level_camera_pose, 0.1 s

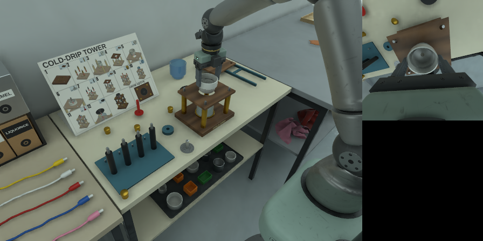R 106 503 803, 0 100 0, 86 0 52, 76. Base. Camera 690, 0 66 75, 100 -1 0
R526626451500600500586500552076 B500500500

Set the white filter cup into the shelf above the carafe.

R526626451500600501586500552066
